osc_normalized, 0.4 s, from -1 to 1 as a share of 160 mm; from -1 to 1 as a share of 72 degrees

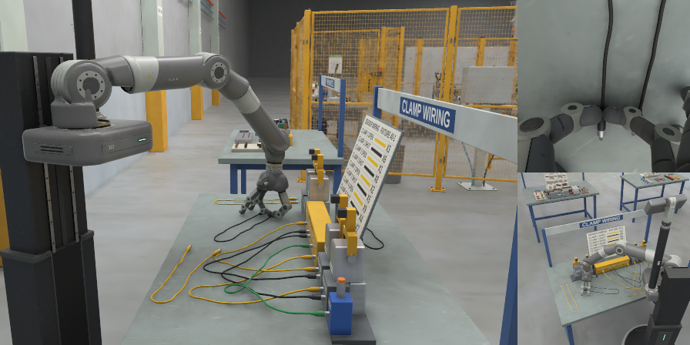R 329 633 858, -5 1 -100, -99 16 6, 0, tips 0 -14 158, 30 109 168, 0 9 160, -30 110 168. Base. Camera 933 -948 1409, -37 90 -22, 92 38 0

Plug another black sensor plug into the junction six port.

[0.054, -0.128, 0.401, -0.004, -0.001, -0.027, 1.00, 0.000, 0.013, -0.007, 0.000, -0.035, 0.025, 0.000, -0.014, -0.008, 0.000, -0.037, 0.025, 0.000, 0.000, 0.000]
